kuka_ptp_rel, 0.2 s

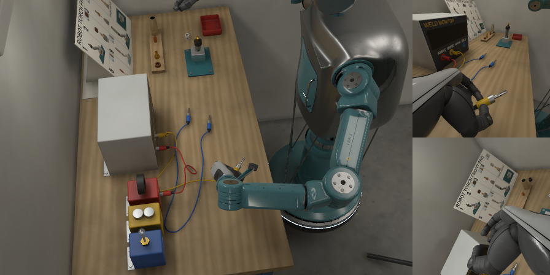R joints 92 21 -41 115 42 -110 162, 565 -75 374, 67 70 -24, 47 -66 -59, 13, tips 17 27 106, 17 67 108, 6 43 74. L joints 66 68 -55 81 125 -84 -24, 443 337 73, -53 -38 -76, -68 72 12, 2, tips 18 -34 106, 18 -57 108, 7 -45 63. Torso joints 252. Base. Camera 579 1054 1244, -4 -59 -80, -99 11 -3

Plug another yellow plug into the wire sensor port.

R: PTP_REL {A1 0.01, A2 0.02, A3 0.04, A4 0.09, A5 0.04, A6 -0.07, A7 0.03}
L: PTP_REL {A1 -1.41, A2 2.67, A3 0.58, A4 0.73, A5 1.02, A6 5.02, A7 7.89}
L: GRIP(0.0)
